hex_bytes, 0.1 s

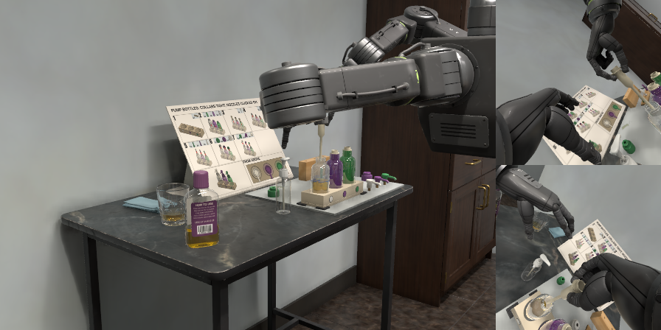R 194 161 1354, -5 100 5, -93 -6 36, 14, tips 13 26 105, 20 52 105, 5 52 105, -8 34 54, -18 33 49. L 84 176 1283, -7 77 64, 9 64 -76, 80, tips 13 7 104, 18 -86 105, 3 -85 106, -11 -86 103, -24 -86 87. Base. Camera 397, 0 20 98, 100 1 0

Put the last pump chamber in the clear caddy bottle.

8037F789A800800800DB4800800800800800800800800800800800800800800800800800800800800800027800800800800800800800800800800800800800800800800800800
